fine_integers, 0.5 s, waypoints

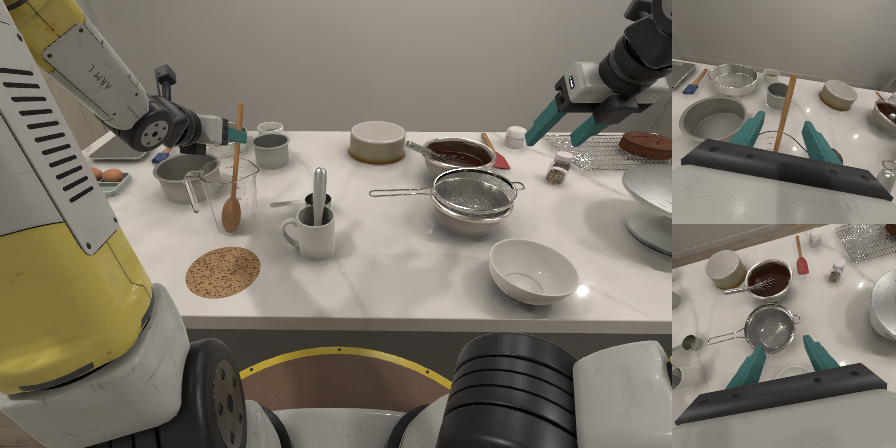R 501 -359 275, 57 0 -82, 0 -100 0, 65. L 644 246 213, 87 -16 -47, -18 -98 0, 65. Camera -50 1 506, 80 1 -60, 1 -100 0
50075,-35889,27528,-29950,-4,-9445,6525,64357,24615,21339,26088,-2307,15644,6487

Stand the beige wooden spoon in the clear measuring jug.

50027,-35897,27552,-29945,-1,-9453,6525,60425,26700,26529,27000,-2359,14115,6487
